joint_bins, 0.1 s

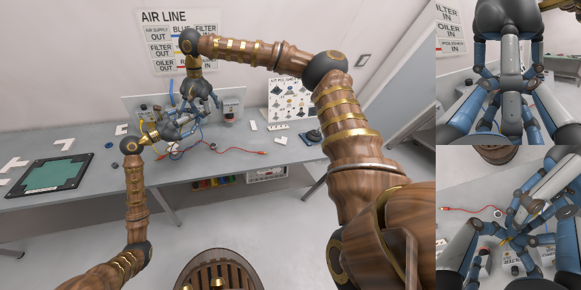R joints 25 104 -85 91 103 -95 36, 695 -22 270, 0 0 -100, 86 51 0, 10, tips 0 -14 162, 116 0 177, -1 16 163, -116 0 177. L joints 18 16 -20 124 70 -65 99, 683 2 274, 50 -87 3, -63 -33 70, 16, tips 0 14 179, 15 2 179, 1 -21 178, -20 1 179. Torso joints 305. Base. Camera 116 -13 670, 68 -11 -73, -17 -99 0

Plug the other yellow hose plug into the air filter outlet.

128 128 128 128 128 128 128 0 128 128 128 128 128 128 128 128 128 128 128 128 128 127 128 128 129 129 126 29 128 131 128 131 128 128 128 126 128 127 128 128 128 128 128 128
